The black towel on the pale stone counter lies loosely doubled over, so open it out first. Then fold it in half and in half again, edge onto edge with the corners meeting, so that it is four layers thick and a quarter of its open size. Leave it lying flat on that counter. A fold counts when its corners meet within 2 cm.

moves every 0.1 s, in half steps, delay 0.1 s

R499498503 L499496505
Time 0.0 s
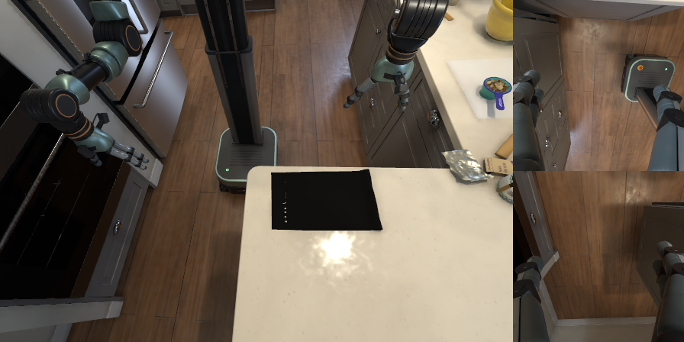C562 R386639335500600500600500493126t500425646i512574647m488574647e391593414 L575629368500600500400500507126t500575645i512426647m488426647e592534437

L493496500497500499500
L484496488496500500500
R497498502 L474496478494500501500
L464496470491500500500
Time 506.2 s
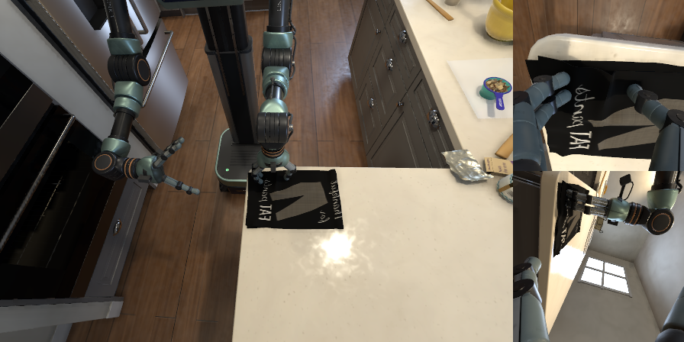C562 R442639324599508490511406533126t500422644i512604628m488603628e390614407 L500664330498600495600502498066t500542645i512459646m488459647e507621411

L501502502500500500500
L501502502501500502500
hold
Li500499500
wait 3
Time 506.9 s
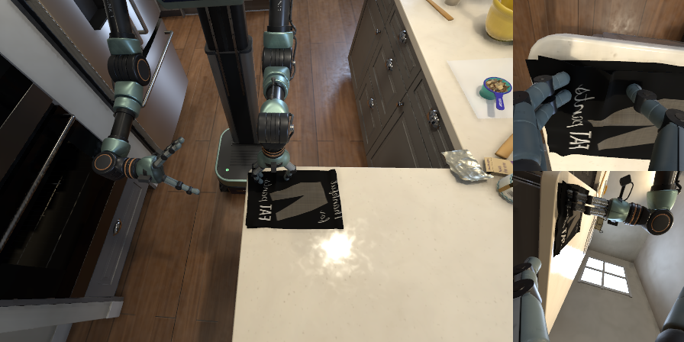C562 R442639324599508490511406533126t500422644i512604628m488603628e390614407 L500664330498600496600502499066t500542646i512459647m488459647e507621411

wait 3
L499500503
hold
hold
Li500488500m500488500
hold
Li500489500m500489500
L501502502i500492500m500494500
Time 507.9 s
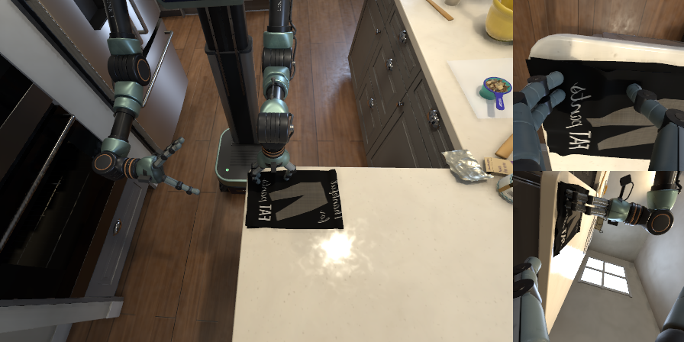C562 R442639324599508490511406533126t500422644i512604628m488603628e390614407 L500664330498600496600502498073t500542646i512452647m488452647e507621411

hold
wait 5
L501496502
L499492503
L499490503
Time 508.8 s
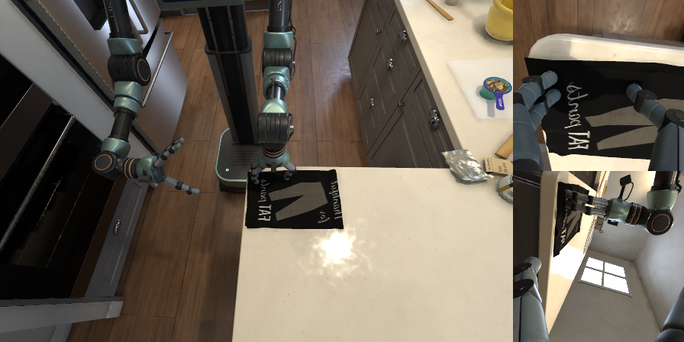C562 R442639324599508490511406533126t500422644i512604628m488603628e390614407 L500664330498600496600502498080t500542646i512445647m488446647e507621411

L499490503
L499498503
hold
hold
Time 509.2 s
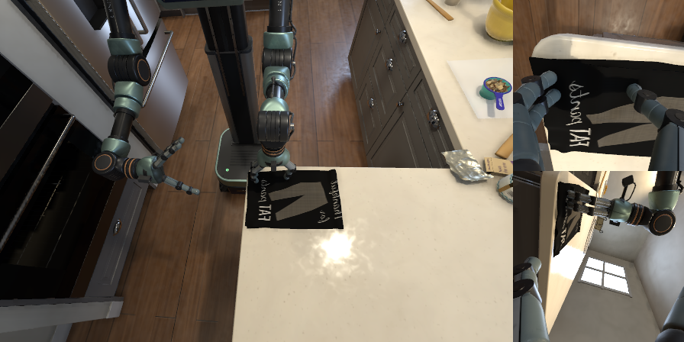C562 R442639324599508490511406533126t500422644i512604628m488603628e390614407 L500663330497600496600503498080t500542646i512444647m488446647e507621410

L501498502
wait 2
L501496502
L501492502
L499492503
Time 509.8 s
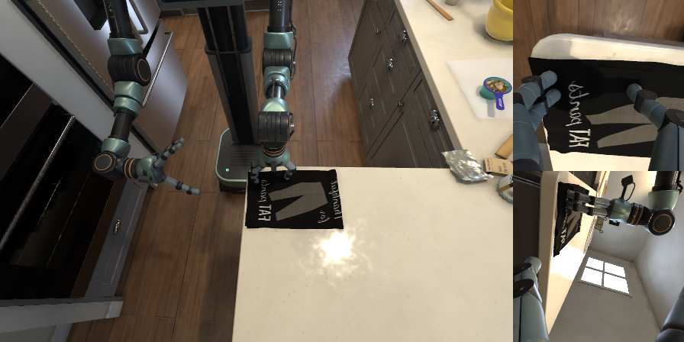C562 R442639324599508490511406533126t500422644i512604628m488603628e390614407 L500663330497600496600503498080t500542646i512444647m488446647e507621410

L499492503
L499492503
L499492503
L499494503
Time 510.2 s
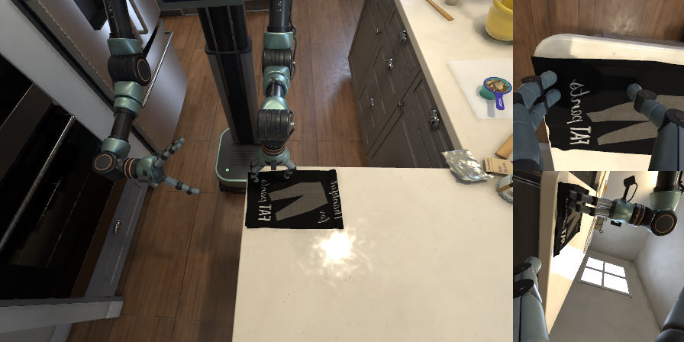C562 R442639324599508490511406533126t500422644i512604628m488603628e390614407 L500661331497600496600503498080t500542646i512444647m488446647e507621410

hold
hold
L504496500t500513500i500501500
L510494497t500520500i500493500m500491500
L516494496497502499500t500528500i500484500m500483500
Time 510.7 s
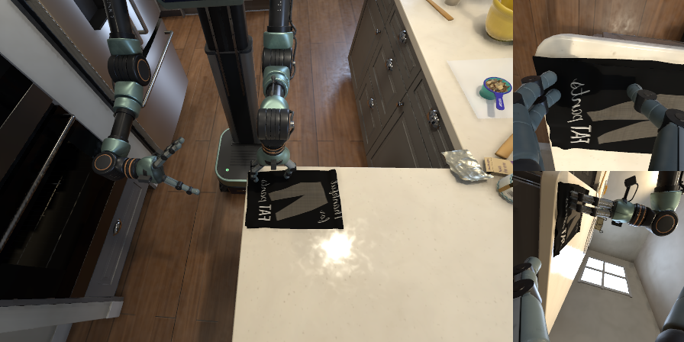C562 R442639324599508490511406533126t500422644i512604628m488603628e390614407 L500661330497600496600503498082t500544646i512444647m488446647e507621410

L519494494m500484500
L522494494m500490499
L524494493497500499500t500505499
L523496492497502499500
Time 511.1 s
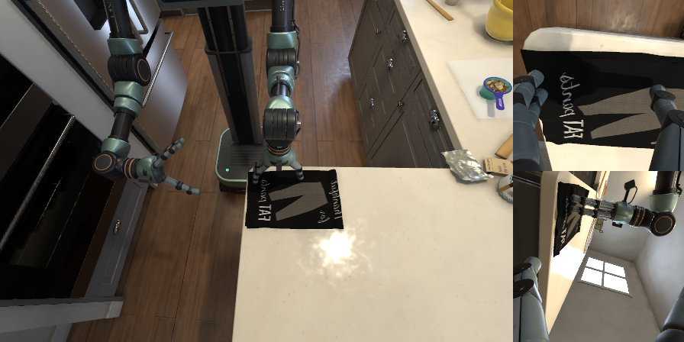C562 R442639324599508490511406533126t500422644i512604628m488603628e390614407 L504660329498600495600502498126t500572646i512429647m488429647e511620409

L523498492497502499500t500501500
L523500492
L524502493497500499500
L522504494
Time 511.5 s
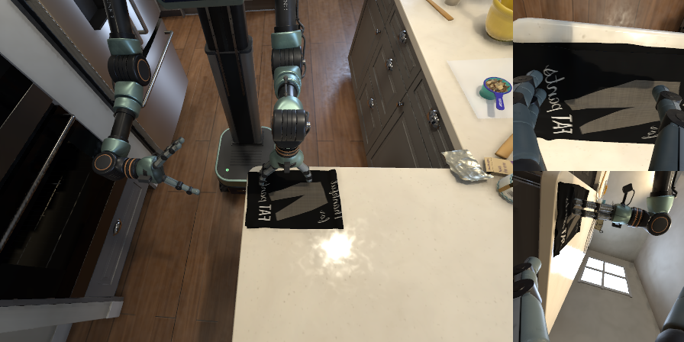C562 R442639324599508490511406533126t500422644i512604628m488603628e390614407 L509660326498600493600502497126t500574646i512428647m488428646e515620408

L519506496497502499500
L516504496
L510504497
hold
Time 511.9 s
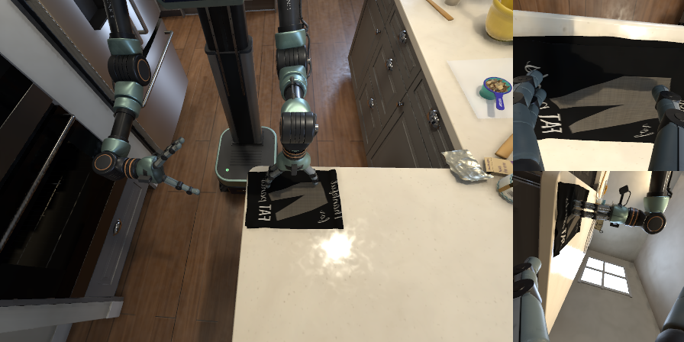C562 R442639324599508490511406533126t500422644i512604628m488603628e390614407 L513661325498600492600501496126t500574646i512428647m488428646e518620407

L501498502
hold
hold
L501500502
L499502503
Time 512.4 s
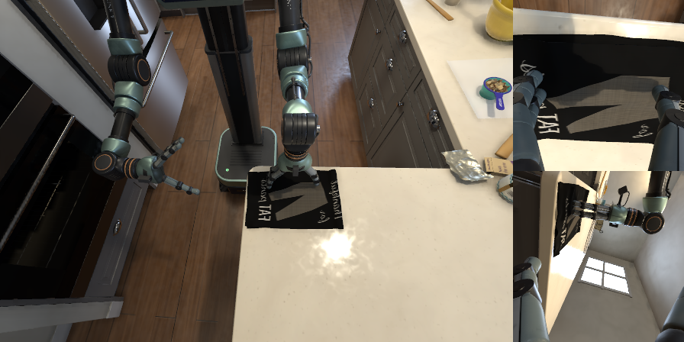C562 R442639324599508490511406533126t500422644i512604628m488603628e390614407 L514661324498600491600501496126t500573646i512428647m488428646e519619407

L498504501
L498504501
L499504503
L500506504
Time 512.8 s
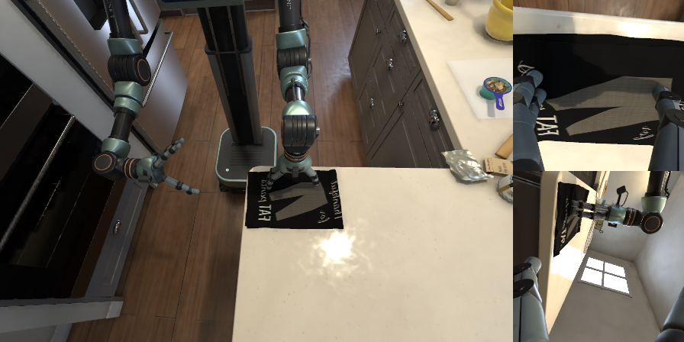C562 R442639324599508490511406533126t500422644i512604628m488603628e390614407 L514663324499600491600501496126t500573646i512428647m488428646e519619407

L500506504
L499504503
L499504503
L499506503
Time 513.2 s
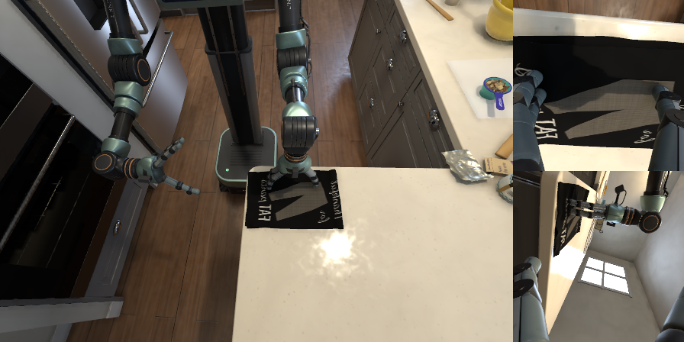C562 R442639324599508490511406533126t500422644i512604628m488603628e390614407 L514664324499600491600501496126t500574646i512428647m488428646e518620408

L501498502
Lt500499500
hold
L499498503
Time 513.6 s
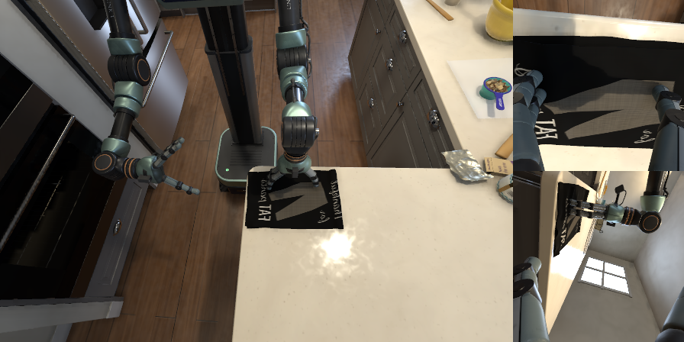C562 R442640324599508490511406533126t500422644i512604628m488603628e390614407 L514664324499600492600501496126t500574646i512428647m488428646e518620408

hold
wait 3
L498502501
hold
L499502503
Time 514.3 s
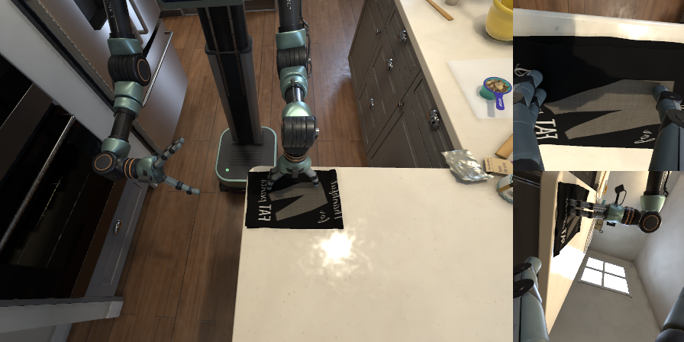C562 R442639324599508490511406533126t500422644i512604628m488603628e390614407 L514664324499600491600501496126t500574645i512428647m488428646e518620408

hold
hold
Lt500498500
hold
hold
Li500500499
Lt500499501
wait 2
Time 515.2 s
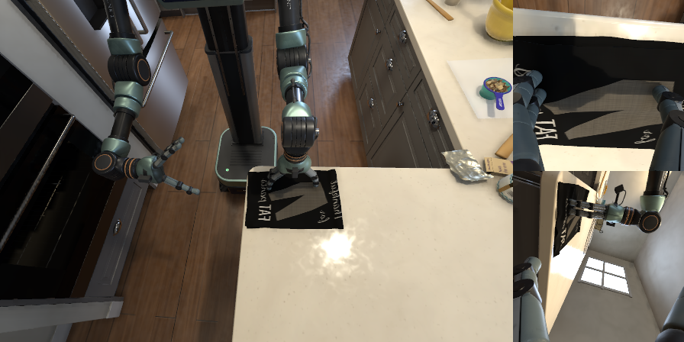C562 R442639324599508490511406533126t500422644i512604628m488603628e390614407 L514664324499600491600501496126t500573645i512428646m488428646e518620408

Lt500498501
Li500500501
L501502502500500500500t500498501
Li500501501
L499502503500500500500
hold
Li500502501
hold
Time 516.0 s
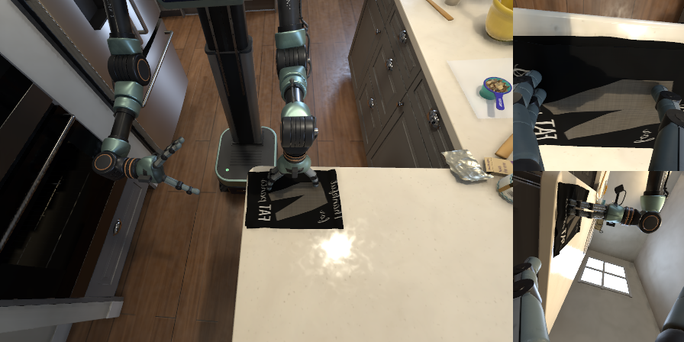C562 R442639324599508490511406533126t500422644i512604628m488603628e390614407 L514664324500600491600500496126t500573646i512427646m488428646e518620408

Lt500499501
hold
L499502503i500502501
hold
Lt500500499
L499502503
hold
Li500502500
hold
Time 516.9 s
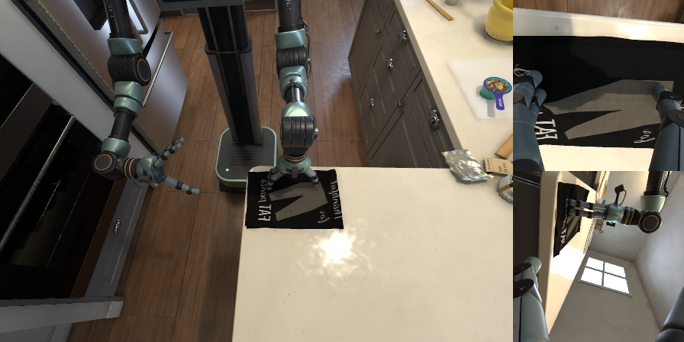C562 R442639324599508490511406533126t500422644i512604628m488603628e390614407 L514664324499600491600500496126t500573645i512428647m488428646e518620408

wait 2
Li500502501
Lt500499501
L499502503
hold
L499502505
L499502510
L498502513i500502501
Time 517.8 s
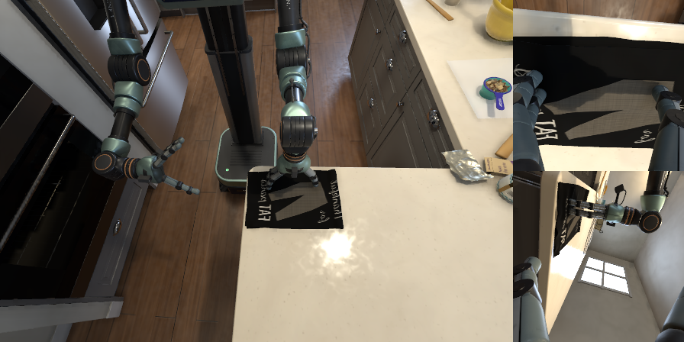C562 R442639324599508490511406533126t500422644i512604628m488603628e390614407 L514664325499600491600500496126t500573646i512428646m488428646e518620408

L498502513
L499502514
L497502515
L497502515
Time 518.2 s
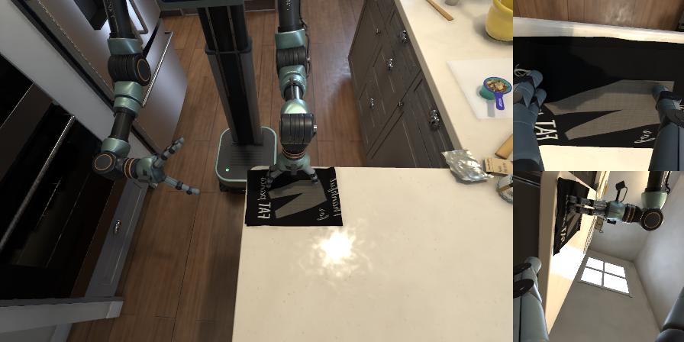C562 R442639324599508490511406533126t500422644i512604628m488603628e390614407 L514664327499600491600500496126t500573646i512428647m488428646e518621410

L497502515
L497504515
L496502514
L497502515
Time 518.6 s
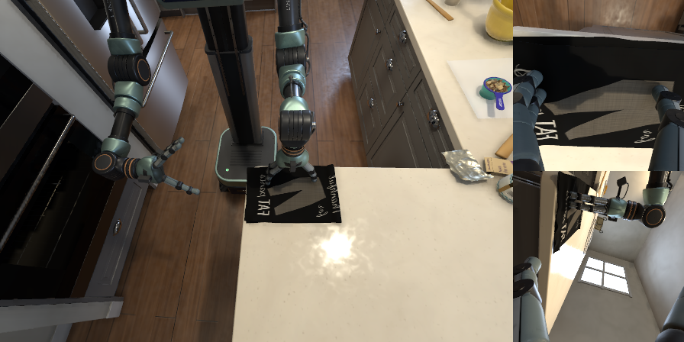C562 R442639324599508490511406533126t500422644i512604628m488603628e390614407 L513664329499600491600500496126t500573646i512428647m488428646e518622412

L499502514
L499502514
L499502514
L496502514
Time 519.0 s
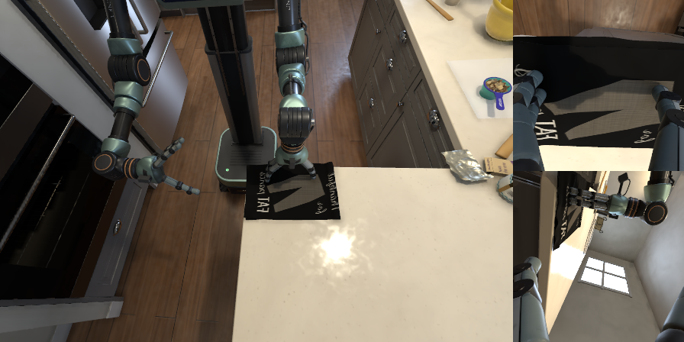C562 R442639324599508490511406533126t500422644i512604628m488603628e390614407 L513664331499600491600500496126t500573646i512428647m488428646e518623414

L496502514
L498502513t500499500
L499502510
L500502509
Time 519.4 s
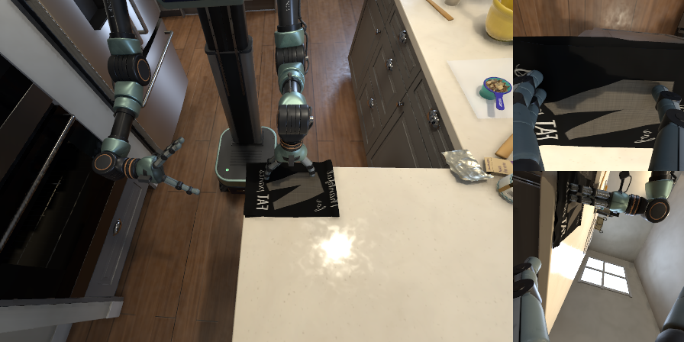C562 R442639324599508490511406533126t500422644i512604628m488603628e390614407 L512664333499600491600500496126t500573646i512428647m488428646e518624416

L500502507i500501500
hold
hold
L499498503500500500500
L499494503
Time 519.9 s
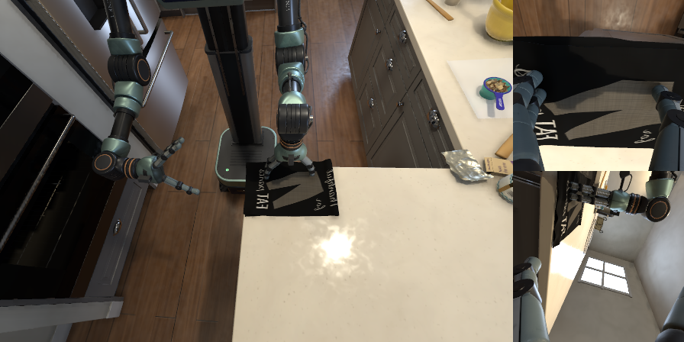C562 R442639324599508490511406533126t500422644i512604628m488603628e390614407 L512664334499600491600500496126t500573645i512428646m488428646e518624417

L501490502
L501486502t500501500i500499500
L499482503i500499500
L499482503
